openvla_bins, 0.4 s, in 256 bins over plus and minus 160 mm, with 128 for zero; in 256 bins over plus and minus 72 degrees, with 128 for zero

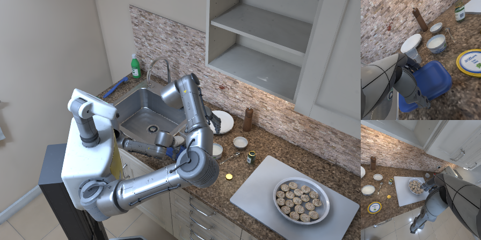R 86 32 1388, 3 72 69, 99 -9 5, 104, tips 9 -10 133, 25 112 135, 7 113 135, -11 113 131. L 2 188 1910, 4 72 69, -63 56 -54, 91, tips 10 2 134, 25 -105 136, 7 -106 135, -11 -106 131. Camera 1527, -3 -72 -70

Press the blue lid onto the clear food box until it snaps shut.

128 128 128 128 128 128 255 128 128 128 128 128 128 128 128 128 128 128 128 148 69 143 129 131 126 189 127 127 128 128 128 128 128 128 128 128 128 128
